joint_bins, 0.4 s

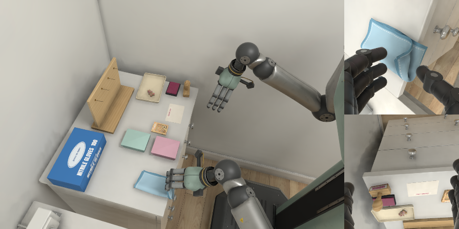R joints -12 -1 4 131 2 -104 -97, 419 -259 927, 25 0 -97, 0 100 0, 126, tips 0 -75 145, 23 74 147, 0 74 147, -23 74 147. L joints 15 39 -62 114 13 -71 67, 492 135 852, 61 1 -80, -78 -19 -60, 38, tips 0 29 145, 23 -28 147, 0 -27 147, -23 -27 147. Torso joints 840. Camera 452 456 1714, 12 -57 -81, -97 -26 4

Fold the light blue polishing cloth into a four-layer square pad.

128 128 128 128 128 128 128 255 128 128 128 128 128 128 128 128 128 128 128 128 168 134 42 116 221 149 76 88 128 130 128 128 127 128 128 127 128 128 126 128 128
